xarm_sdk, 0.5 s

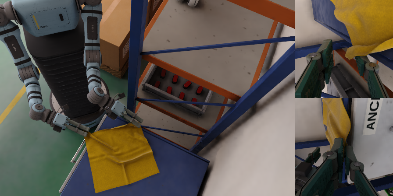R 611 8 1121, 58 77 -28, -18 -21 -96, 2. L 649 248 1149, 61 64 -47, -33 -34 -88, 36. Camera 1025 68 2367, -36 21 -91, 33 94 8
right.set_servo_cartesian([610.8, 7.9, 1120.9, -106.1, 1.1, -37.2])
right.set_gripper_position(13)
left.set_servo_cartesian([649.1, 248.3, 1149.2, -118.4, 0.0, -43.8])
left.set_gripper_position(252)

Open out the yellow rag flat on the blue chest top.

right.set_servo_cartesian([609.2, 2.2, 1122.2, -106.1, 1.1, -37.3])
right.set_gripper_position(0)
left.set_servo_cartesian([647.9, 246.7, 1145.2, -118.0, 0.0, -43.8])
left.set_gripper_position(168)
